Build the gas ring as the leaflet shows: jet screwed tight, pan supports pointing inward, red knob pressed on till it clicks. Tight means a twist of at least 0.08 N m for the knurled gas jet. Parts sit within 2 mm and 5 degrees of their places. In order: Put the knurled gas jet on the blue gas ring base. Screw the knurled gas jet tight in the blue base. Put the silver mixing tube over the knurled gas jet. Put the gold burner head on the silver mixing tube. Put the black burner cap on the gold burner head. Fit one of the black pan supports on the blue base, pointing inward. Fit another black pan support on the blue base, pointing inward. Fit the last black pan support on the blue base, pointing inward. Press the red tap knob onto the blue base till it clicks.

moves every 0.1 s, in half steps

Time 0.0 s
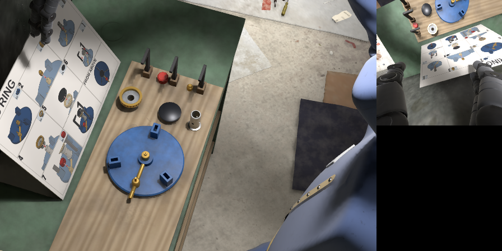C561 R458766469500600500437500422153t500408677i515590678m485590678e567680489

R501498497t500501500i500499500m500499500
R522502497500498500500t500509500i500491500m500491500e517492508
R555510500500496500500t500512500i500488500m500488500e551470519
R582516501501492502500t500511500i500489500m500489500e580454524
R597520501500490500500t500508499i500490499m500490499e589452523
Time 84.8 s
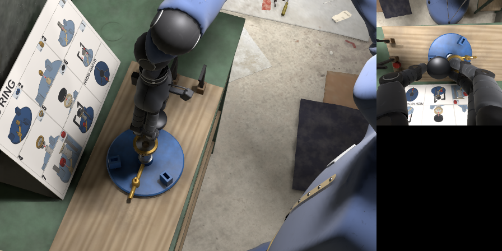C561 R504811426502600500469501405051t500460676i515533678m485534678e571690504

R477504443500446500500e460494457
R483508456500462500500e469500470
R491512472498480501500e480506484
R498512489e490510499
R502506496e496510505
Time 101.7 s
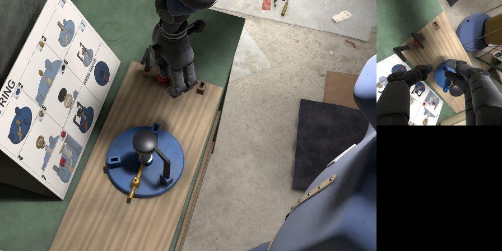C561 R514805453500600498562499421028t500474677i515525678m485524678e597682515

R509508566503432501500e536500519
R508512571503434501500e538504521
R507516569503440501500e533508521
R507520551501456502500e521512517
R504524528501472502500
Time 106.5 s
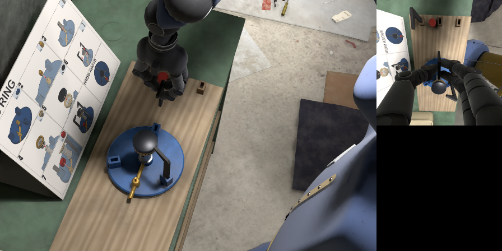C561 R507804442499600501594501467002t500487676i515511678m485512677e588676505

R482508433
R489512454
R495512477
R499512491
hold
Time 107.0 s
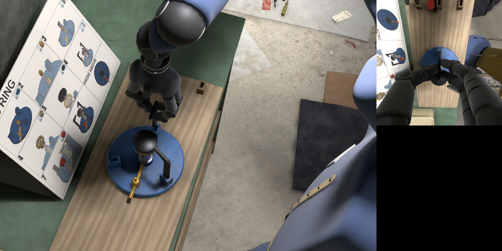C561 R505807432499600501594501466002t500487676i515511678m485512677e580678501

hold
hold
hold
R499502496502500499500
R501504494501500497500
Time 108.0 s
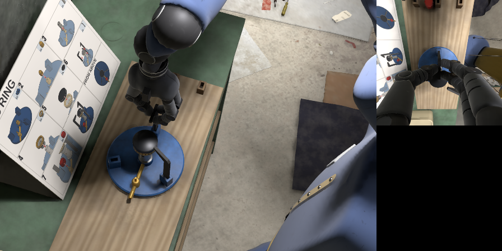C561 R505810431501600500594499466002t500487676i515511678m485512677e578680500

R501504497
R501504497
R501506497
R502508499498500501500
R502510499
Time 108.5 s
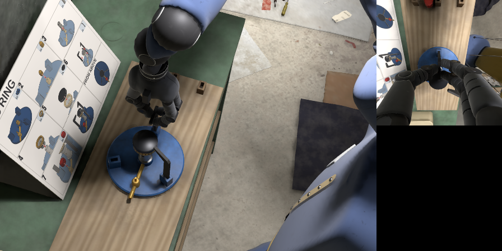C561 R505812432501600500594499466002t500487676i515511678m485512677e577681501

R502510499498500501500
R499510496
R499506496
R499502496
R499502496502500499500
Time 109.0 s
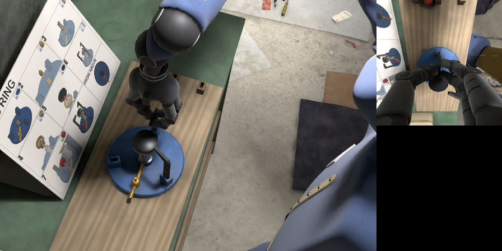C561 R505815431501600499594499466002t500487676i515511678m485512677e576683503

hold
R499500496
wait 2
R501500497t500510495i500491496m500492497
Rt500503499i500497499m500497499
Rt500499500i500501500m500501500
Rt500498500i500502500m500502500
Rt500497500i500503500m500504500
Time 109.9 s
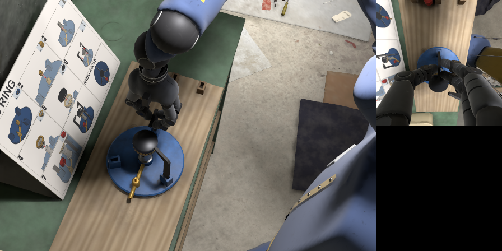C561 R505815431501600500594499466005t500485676i515512678m485514678e575683502

Rt500496500i500504500m500504500
Rt500489500i500512500m500511500
Rt500491500m500508500
Ri500508500m500506500
hold
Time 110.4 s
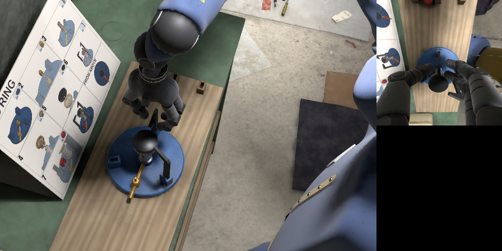C561 R505815431501600500594499466025t500475676i515523678m485523678e575683502

Rt500499500
hold
hold
R499470503e517484496
R497446514e534470497
R492440543501498502500
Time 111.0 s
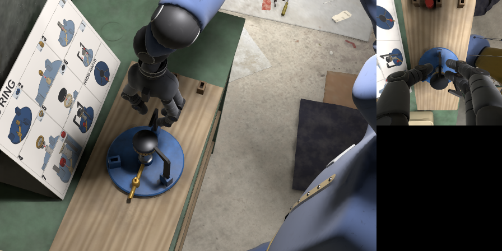C561 R504810433501600500594499466028t500474676i515524678m485524678e579680501

R490456573
R488470599500496500500
R489482608500496500500
R488492606501496502500e541504530
R487500601503496501500
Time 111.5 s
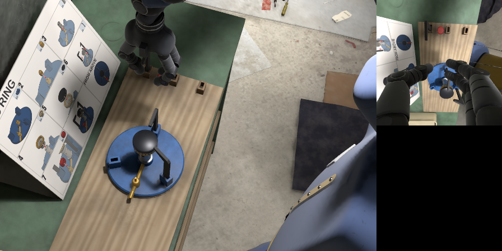C561 R501803457500600499595499469028t500474676i515524678m485524678e592679510

R486514595503496501500
R484526589503496501500
R491536566
R495536537
R500530512e492516510
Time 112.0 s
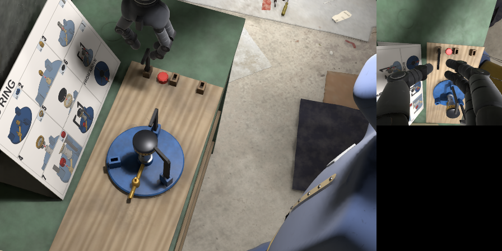C561 R498810477501600499596499472028t500474676i515524678m485524678e594684516

R500518500e495506503
Re498504504
R502500496
hold
hold
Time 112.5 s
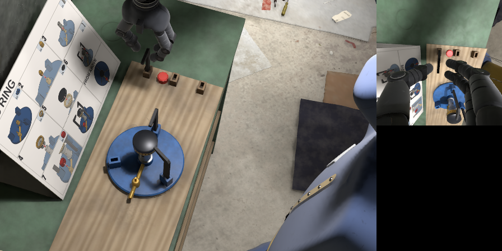C561 R499813478500600500596500472028t500474676i515524678m485524678e594684516

R499518498
R498534497
R498534497
R501518497
R502506496
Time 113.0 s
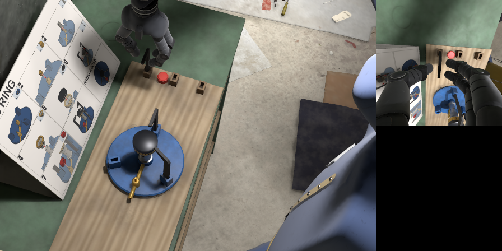C561 R498819478500600500596500472028t500474676i515524678m485524678e591688517

hold
hold
hold
Rt500505500i500495500m500496500
hold
Ri500495500
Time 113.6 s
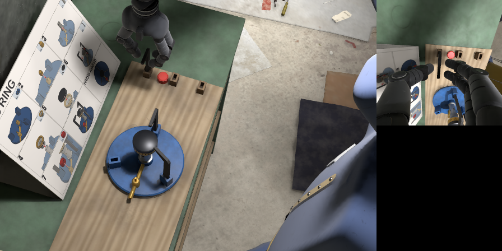C561 R498820478500600500596500472022t500477676i515521678m485521678e591688518

Rt500505500i500495500m500496500
Ri500495500m500496500
Rt500504500i500495500m500496500
Rt500505500i500495500m500496500
Ri500495500m500496500
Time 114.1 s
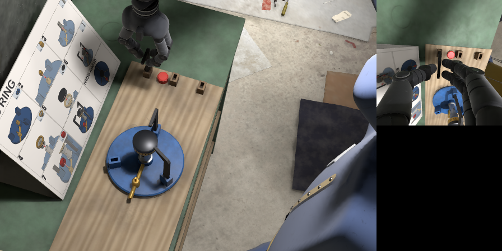C561 R498820478500600500596500472010t500483676i515515678m485516678e591688518

Rt500504500i500495500m500496500
Rt500505500i500494500m500496500
Rt500499500i500500499m500496500
Rt500505498i500496498m500497499
Rt500510495i500492496m500493497
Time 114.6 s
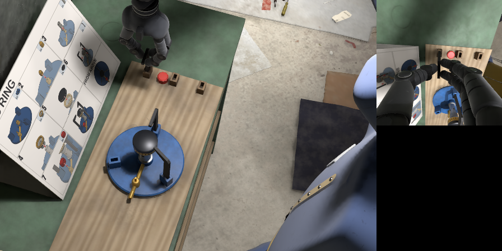C561 R498820478500600500596500472005t500485677i515512678m485512678e591688518

Rt500516493i500488495m500491496
Rt500514493m500491496
R501486497t500514494i500488495m500491496
R502468499
R503450498
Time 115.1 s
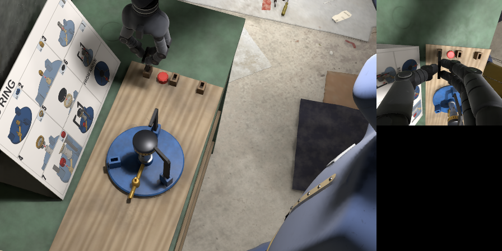C561 R498817478500600500596500472002t500487676i515511678m485512677e592687517

R502444496
R501446490500496500500e515474486
R497456481500488500500e507474481
R493466459500470500500
R487478432500450500500
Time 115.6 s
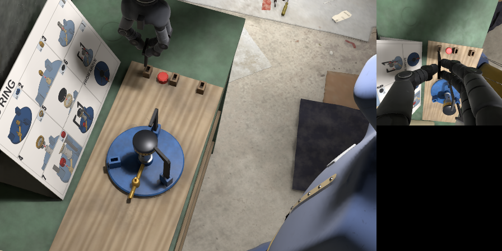C561 R498805474500600500598500482002t500487676i515511678m485512678e595680513

R482486418501436502500
R481490417500428500500e462476453
R484494424500428500500e467476453
R485494429500428500500
R488496431498428501500
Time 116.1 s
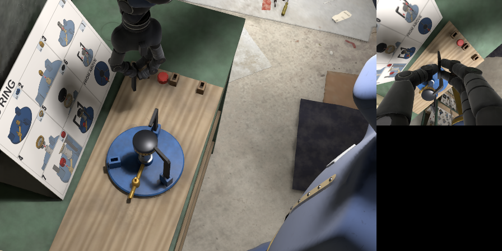C561 R494804454500600500590500543002t500487676i515511678m485512678e586673500

R488496431498428501500
R487496429498426501500e472482456
R486496428500428500500e470480450
R485498426501428502500e472484449
R487500425498428501500e472488454
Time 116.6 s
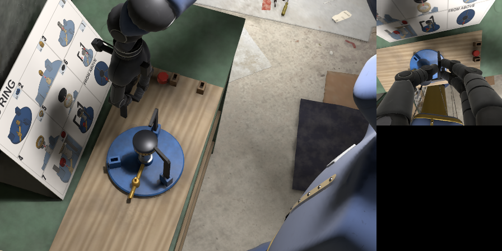C561 R490804437499600500545500589002t500487676i515511678m485512678e578668487

R488500424498428501500e470488450
R486502421498428501500e468490447
R486506423498438501500e467496450
R487508437498452501500
R492510455498468501500
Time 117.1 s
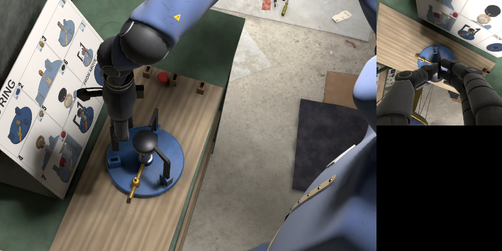C561 R487805418500600499488501599002t500487676i515511678m485512678e571665473

R497514478
R500510493
R501504497500500500500
hold
hold
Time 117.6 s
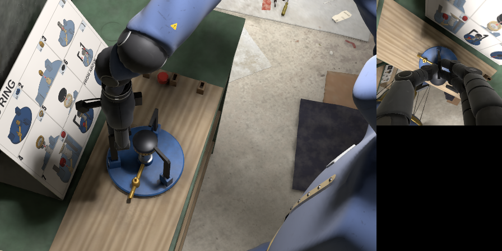C561 R486808415500600499482501598002t500487676i515511678m485512678e568666472

R501498494501500502500
R501500494504500502500
R502502492507500503500
R501502490508500502500
R502502492
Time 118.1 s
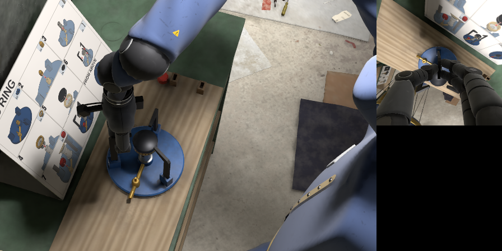C561 R486808414498600502482497598002t500487676i515511678m485512678e568665468

R499502496
R501504497
R501506497
R501504497
R501504497
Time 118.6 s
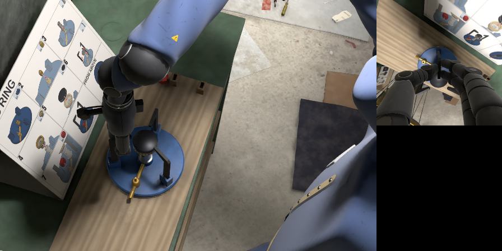C561 R486810414498600503482497598002t500487676i515511678m485512678e566666468

R501504497
R501506497
R498506497502500499500
R498508497501500497500
R498506497501500497500
